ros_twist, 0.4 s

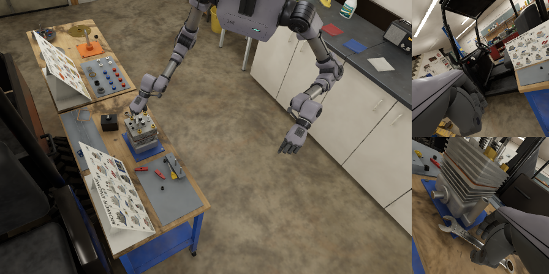R 385 -411 19, 7 1 -100, 99 -16 7, 32, tips 15 23 124, 23 70 125, 5 69 125, -11 40 66, -27 37 60. L 435 359 270, 32 -14 -94, -94 9 -34, 0, tips 21 -44 80, 20 -47 125, 5 -44 74, -11 -40 66, -27 -37 60. Base. Camera 1263 269 1256, -59 -19 -78, -41 91 9

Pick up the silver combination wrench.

right_twist: {linear: {x: 0.001, y: 0.001, z: -0.022}, angular: {x: 0.00, y: 0.00, z: 0.00}}
right_gripper: {position: 0.023}
right_thumb: {thumb_x: 0.000, thumb_y: 0.001, thumb_z: -0.001}
right_index: {index_x: -0.001, index_y: -0.004, index_z: 0.000}
right_middle: {middle_x: 0.000, middle_y: -0.006, middle_z: -0.001}
right_ring: {ring_x: 0.000, ring_y: 0.000, ring_z: 0.000}
right_little: {little_x: 0.000, little_y: 0.000, little_z: 0.000}
left_twist: {linear: {x: 0.000, y: 0.000, z: 0.000}, angular: {x: 0.00, y: 0.00, z: 0.00}}
left_gripper: {position: 0.000}
left_thumb: {thumb_x: 0.000, thumb_y: 0.000, thumb_z: 0.000}
left_index: {index_x: 0.000, index_y: 0.000, index_z: 0.000}
left_middle: {middle_x: 0.000, middle_y: 0.000, middle_z: 0.000}
left_ring: {ring_x: 0.000, ring_y: 0.000, ring_z: 0.000}
left_little: {little_x: 0.000, little_y: 0.000, little_z: 0.000}
cmd_vel: {linear: {x: 0.000, y: 0.000}, angular: {z: 0.000}}
